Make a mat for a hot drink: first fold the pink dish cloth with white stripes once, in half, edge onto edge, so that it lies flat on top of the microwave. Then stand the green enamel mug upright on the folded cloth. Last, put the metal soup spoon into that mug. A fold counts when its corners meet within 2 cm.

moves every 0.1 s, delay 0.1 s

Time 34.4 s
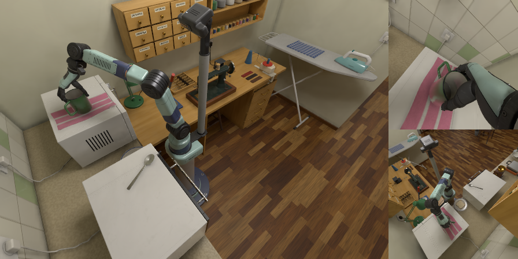C550 R347653430500600500414500449083t515498625i521595625m505597626r488595622l473595607e457621416

R500503500
hold
hold
R500502500t500509501i499493501m500496500r500499500
Rt499500500i500500501m500500501r500501500
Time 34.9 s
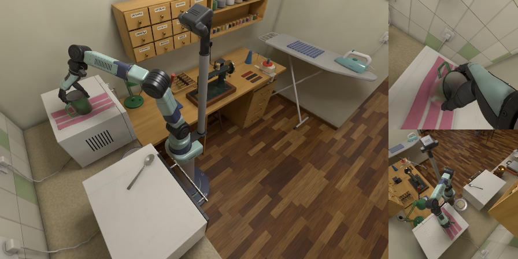C550 R347654430500600500414500449085t515497625i521596626m504598626r488596622l473595607e457621416

Rt500498500i500502500m500502500r500502500l500502499
Rt500497500i500504500m500504500r500504500l500504498
Rt500493498i500511498m500511498r500511499l500511494
Rt499483491i500519492m500516494r500516495l500516490
Rt497481490i499516492m500512495r500514495l500511493
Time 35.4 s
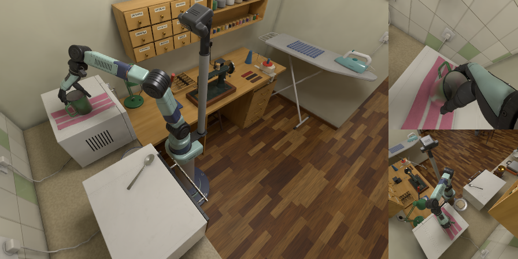C550 R347654430500600500414500449096t515486622i522610622m504609624r488608620l473606601e457621416

Rt500491495i500506496r500508496l499507495
Rt503501500i500499500
Rt501504502
Rt501502501
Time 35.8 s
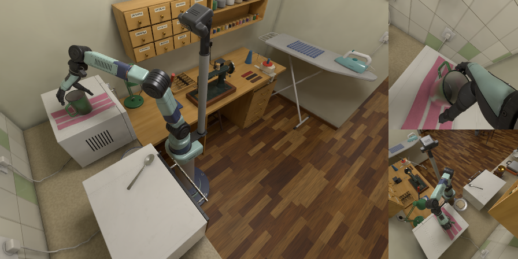C550 R347654430500600500414500449096t516478618i521615619m504615621r488615617l472613596e457621416

Rt502500500
Rt500501500
Rt499500500
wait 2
R500498500
R500495500
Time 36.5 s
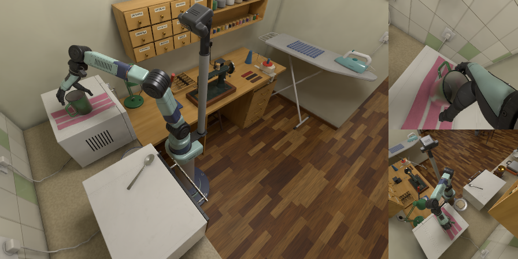C550 R347654430500600500414500449096t515479618i521615619m504615621r488615616l472613596e457621416

R500492500
R500489500
R500484500
R500478500
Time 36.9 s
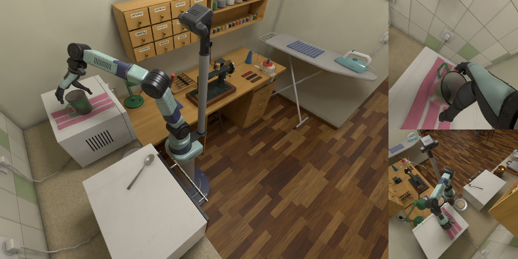C550 R347651430500600500414500449096t515479618i521615619m504615621r488615616l472613596e457621416

R500470500
R500463500
R500466500
R500478500
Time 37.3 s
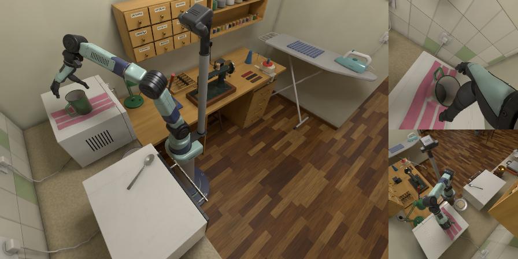C550 R347641430500600500414500449096t515479618i521615619m504615621r488615616l472613596e454622416

hold
hold
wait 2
Ri500499500m500499500
Rt500502501i498497502m500481501r500491502l500498502
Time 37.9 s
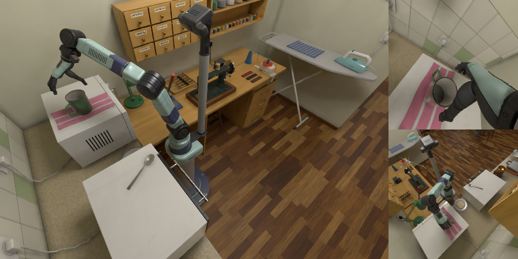C550 R347637431500600500414500449096t515479618i521615619m504615621r488615616l472613596e451623416

Rt500505503i496494503m500449490r500461501l501482509
Rt500507504i495493504m501440469r501435479l505443504
Rt500508504i496494503m502455457r502441453l507431475
Rt500505502m502480467r502469456l505453455
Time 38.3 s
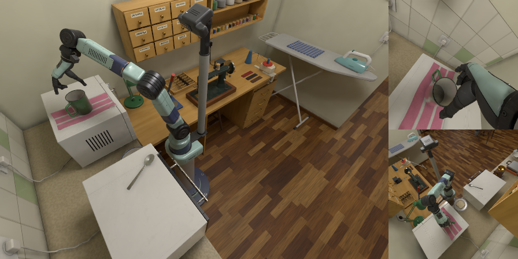C550 R347637431500600500414500449078t515486622i516608623m505550591r489548594l476554597e451623416

Rl503485466
Rm500498494r501499494l501499485
Rr501500498l501500498
Rm500500499r500500498l500500498
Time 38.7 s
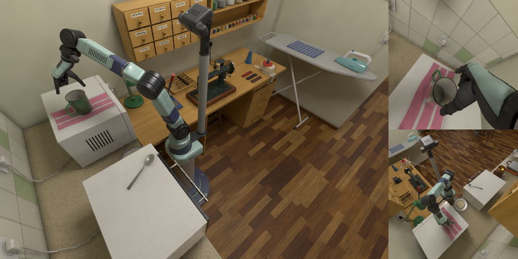C550 R347637431500600500414500449071t515488623i515606624m506543574r490540569l479539562e451623416

Rr500500498l500500498
Rr500500498
Rr500500498
R505499494500497500500t500515502i500491502r500500498l500501499
R518497479500489500500t500517499i500488502e516496501
R531495465500482500500t500515496i500487501
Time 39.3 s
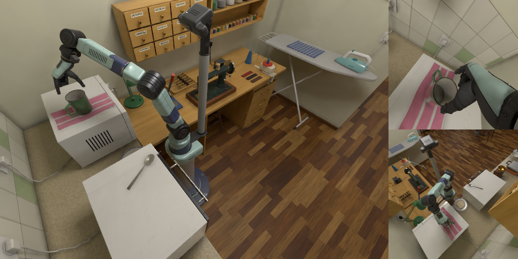C550 R349637428500600500416500446055t515500624i515597626m506543574r490540567l479539560e453622416

R539494457500478500500t500511488i500489493
R540495457500477499500t501511485i500489488
R538497458500476499500t502512488i501489483
R536498460500476500500t501512494i501490489
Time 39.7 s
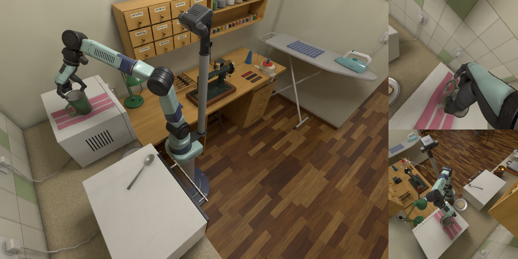C550 R362635414500600500433500426030t516516609i516580613m506543574r490540567l479539560e464620421

R535499461500476500500i501490495
R534499462500477500500t500505498i500499500r500500499
R533499462500477499500t500498499i500499499
R533499462499477499500t500499500i500497500
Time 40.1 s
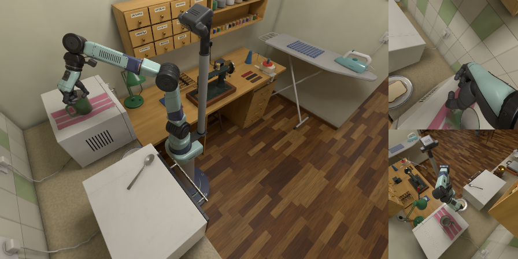C550 R372635402500600500453500412019t517524606i516574608m506543574r490540566l479539560e470619425

R533499462499476500500
R534500463499476500500t500503500i500496499
R533501463500476500500t501512496i502489495m500500497r500501498l500500498
R533503463500476500500t500501500i500500499m500501500r500500501l500499500
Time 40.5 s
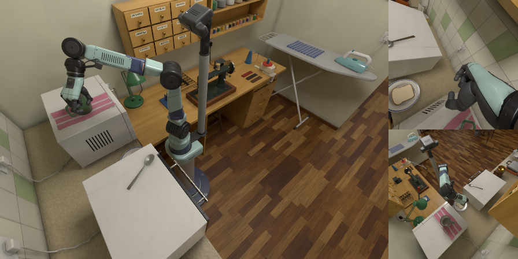C550 R383635389500600500480500402016t517525606i517569607m506543574r490540566l479539560e473619429

R533505463500476499500t500497501i499503502m500500501r500500501l500500501
R532509464500477499500
R531513465500477499500i500502501
R530517466500477500500
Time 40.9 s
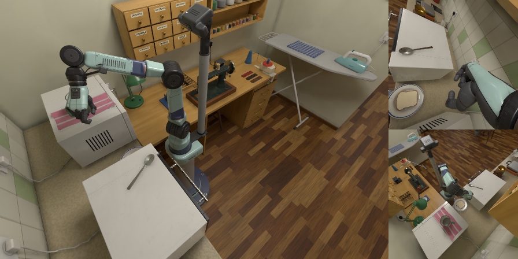C550 R396637375500600500511500401017t517525606i517569608m506543574r490540566l478539560e474618430

R530520466500476500500
R530522466499476500500
R530524466499476499500
R530524466500477499500
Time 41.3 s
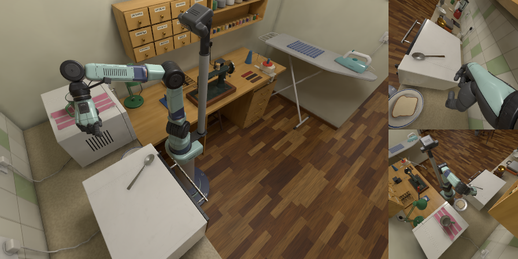C550 R406645364500600500538500407017t517524606i517570608m506543574r490540566l478539560e474619429

R530525466500477500500
R530524467500477500500
R530524467500476500500
R529525467500476500500
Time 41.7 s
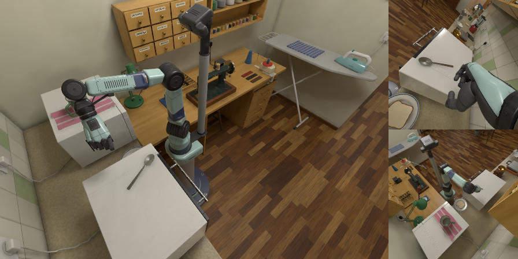C550 R416653352500600500562500421017t517524606i517570608m506543574r490540566l478539560e472619425

R530525467500477500500e497502478
R529526466500478500500
R530527466500479500500
R528529468499482499500
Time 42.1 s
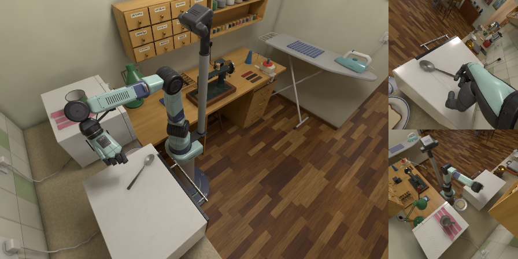C550 R426662341500600501580501440017t517524606i517570608m506543574r490540566l478539560e471620418

R525528472499486499500
R521525476500489500500
R517521481500492500500
R514517485500494500500
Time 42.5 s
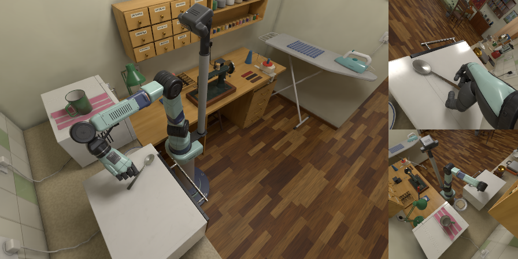C550 R433671332500600501588500453017t517524606i517570608m506543574r490540566l478539560e470621412

R510514489
R508510492500497500500
R504506495
hold
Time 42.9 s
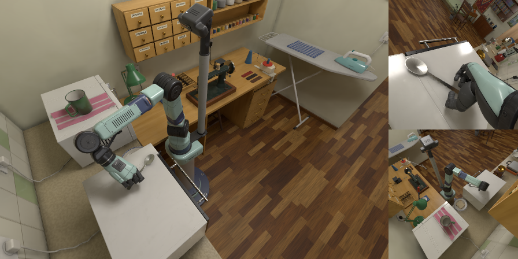C550 R436674329500600500590500457017t517524606i517570608m506543574r490540566l478539560e470621410

hold
R500500500
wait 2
R500505500
R500512500
R500515500
